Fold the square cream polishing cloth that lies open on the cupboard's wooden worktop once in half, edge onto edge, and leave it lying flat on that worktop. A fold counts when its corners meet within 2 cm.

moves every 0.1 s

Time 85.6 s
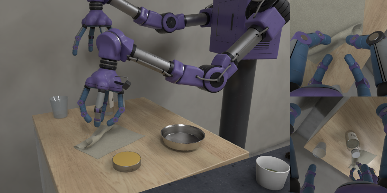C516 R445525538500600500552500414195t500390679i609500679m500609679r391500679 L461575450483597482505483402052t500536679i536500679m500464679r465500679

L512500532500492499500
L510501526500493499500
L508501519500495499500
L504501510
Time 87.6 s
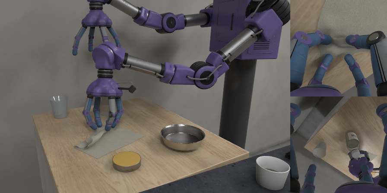C516 R445525538500600500552500414195t500390679i609500679m500609679r391500679 L460588466496597476558483420051t500536679i535501678m500466678r465500679

hold
L503503502t500494500i497499501m500503501r505500500
L506503503
L508504504t500494500i497499501m501503501r505500500
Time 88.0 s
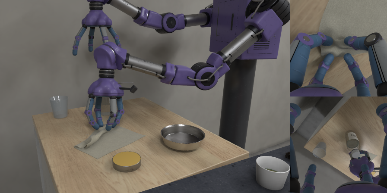C516 R445525539500600500552500414195t500390679i609500679m500609679r391500679 L462588467496597476558483420042t500530679i531500678m499469678r469500679

L508504504t500494500i496500501m501504501r505500500
L508504505t500494500i497500501m501503501r505500500
L508505505t500494500i497500501m501503501r505500500
Lt500494499i497500501m502503501r506500500
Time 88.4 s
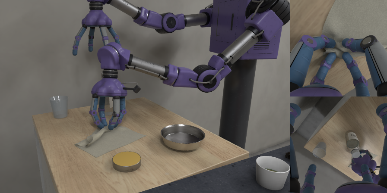C516 R445525539500600500552500414195t500390679i609500679m500609679r391500679 L464589469495597476558483420027t500523679i523500677m498477677r474500679

Lt500494499i498500501m502503501r506500499
L501503500t500494500i498499502m502502502r506500500
Lt500495500i498499501m502503501r505500500
Lt500495500i497499501m502503501r505500500
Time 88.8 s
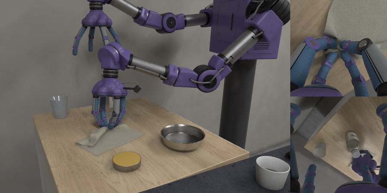C516 R445525539500600500552500414195t500390679i609500679m500609679r391500679 L465589469496597476558483420016t500516679i520501678m498481679r481500679

Lt500495499i496499500m502504500r506500499
Li496499500m502505500r506500499
Lt500498500i501498500m502505500r505500500
Li498498499m503502499r501500499
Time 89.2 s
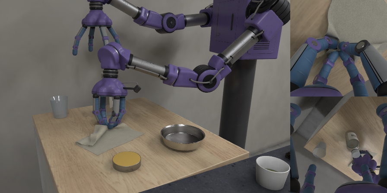C516 R445525539500600500552500414195t500390679i609500679m500609679r391500679 L465589469496597476558483420009t500513679i518502679m497485679r485500679

Lt500491495i485498493m504514492r513500492
Lt500482489i475498486m502523485r525500484
Lt500481488i474499484m501525484r527501482
Lt500483489i477499485m502522485r524501484
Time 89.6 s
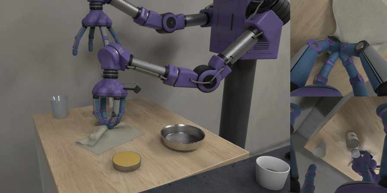C516 R445525538500600500552500414195t500390679i609500679m500609679r391500679 L465589469496597476558483420003t500511678i514501677m498488677r489499677

Lt500484490i479499486m502520486r522501485
Lt500485490i480499487m502519487r521501486
L501495499t500485491i481499488m502518488r520501487
L502483499500502500500t500486491
L504473497500503500500t500488492i483499490m502515490r517501489
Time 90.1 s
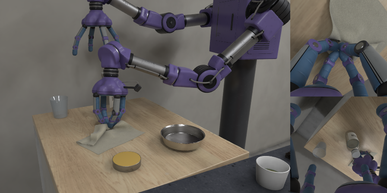C516 R445525538500600500552500414195t500390679i609500679m500609679r391500679 L465586468496597476557483420003t500510678i513500677m498489676r488499677

L507470495500504500500t500490494i487500493m502512493r514501492
L511473492500505500500t500489493i484500491m502514491r516501490
L514477490500507500500t500487492i482500489m501517489r519501488
L516481489500509499500t500486491i481499488r520501487
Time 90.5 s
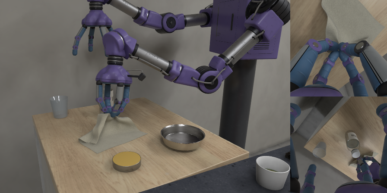C516 R445525538500600500552500414195t500390679i609500679m500609679r391500679 L469574466493597476551483415003t500511678i514501677m499488676r488499677

L518486488500510499500
L519490487500510499500r519501488
L520494485500510499500
L520499486500510499500
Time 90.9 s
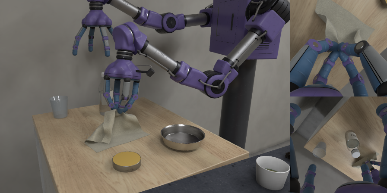C516 R445525538500600500552500414195t500390679i609500679m500609679r391500679 L477569460490597477538483409003t500511678i514500677m499488676r488499677

L519504487501510499500
L518508487501510500500t500488493i484500491m501515491r517501490
L517513488500509500500t500489494i486500492m501513492r515502491
L515516490500508499500t500494497i492500496m501507497r508502496
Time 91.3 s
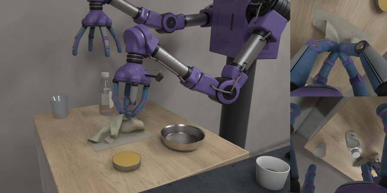C516 R445525538500600500552500414195t500390679i609500679m500609679r391500679 L485573455487597479524483404003t500511678i514501677m499488676r488498677

L512519492500506499500i493499496m501506497r507502496
L510522493500505500500t500494497m501506497
L507524495500503500500i492500496
L504520497500502500500t500494497i493500497m500505497r507502496
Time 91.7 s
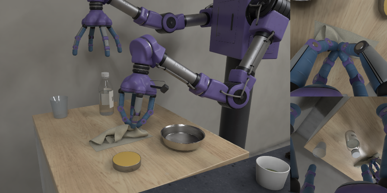C516 R445525538500600500552500414195t500390679i609500679m500609679r391500679 L490582452486597480516483403004t500511679i515500678m500488677r488498678

hold
hold
L500500500t500495497r506502497
hold
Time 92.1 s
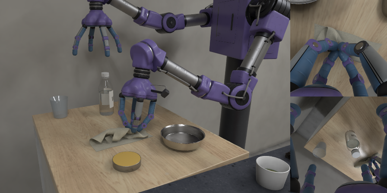C516 R445525538500600500552500414195t500390679i609500679m500609679r391500679 L490584452486597480516483403004t500511679i515500678m500488677r488498678

L500500500i494500497m500504498
hold
hold
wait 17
L499492503499502501500
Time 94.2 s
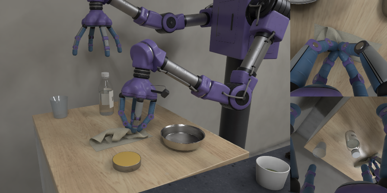C516 R445525538500600500552500414195t500390679i609500679m500609679r391500679 L490584452486597480515483403005t500512679i515500678m500488677r488499678

L499484507498504502500
L498478509497505503500
L497477510496506503500
L496477511496506503500i493500496m500505497r507501496
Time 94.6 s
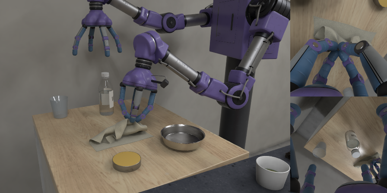C516 R445525538500600500552500414195t500390679i609500679m500609679r391500679 L489576456480595478509479403005t500512679i515500678m500488677r488499678

L495477513497506502500i494500497r506501497
L494478513498506502500
L492480514498505502500i493500496r507501496
L493482512498505503500i494500497r506502497
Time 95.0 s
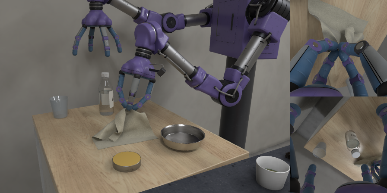C516 R445525538500600500552500414195t500390679i609500679m500609679r391500679 L486565462474594476501475403004t500511679i514500678m499488677r488498678

L494485510498504502500
L497492506r506502497
Li493500497
Lt500494497
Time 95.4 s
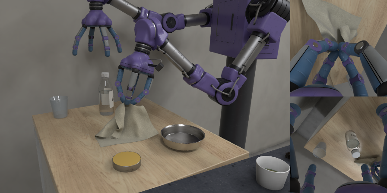C516 R445525538500600500552500414195t500390679i609500679m500609679r391500679 L484562464473593475499474404005t500512679i514499678m499487677r488499678

L500500500
hold
Li494501497
Lt500495497m501505498
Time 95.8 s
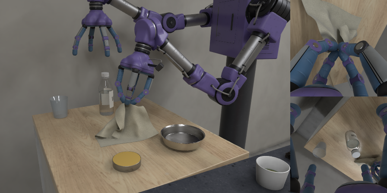C516 R445525538500600500552500414195t500390679i609500679m500609679r391500679 L484562464473593475499474403005t500511679i514499678m499487677r488499678

Lr506501497
hold
Lt500496498r505500497
Li494501497
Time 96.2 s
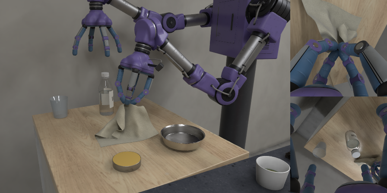C516 R445525538500600500552500414195t500390679i609500679m500609679r391500679 L484562464473593475499474403004t500511678i515499678m499488678r488500678

Lm501504498
hold
hold
Li495501497
hold
Lr505500498
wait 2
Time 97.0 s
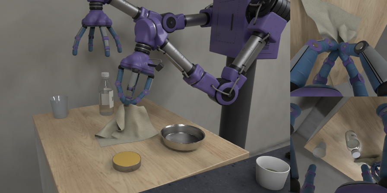C516 R445525538500600500552500414195t500390679i609500679m500609679r391500679 L484562464473593475499474403004t500511678i515499678m499488678r488500678

L497504504500502500500
L494510509501504498500
L491515513502505497500
L490517514503505497500
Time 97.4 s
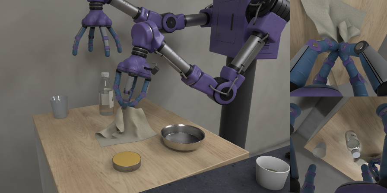C516 R445525538500600500552500414195t500390679i609500679m500609679r391500679 L482567468474594479493476403004t500511678i515499678m499488678r488500678

L491518514502504497500
L492519513502504498500
L492520513502504498500
L493521512502504498500
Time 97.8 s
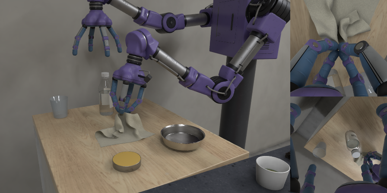C516 R445525538500600500552500414195t500390679i609500679m500609679r391500679 L478576474477596483486480403004t500511678i515500678m499488678r488500678

L493520511502504498500r504500497
L493521510501503498500
L493520510501503499500
L494517510501503499500r505500497
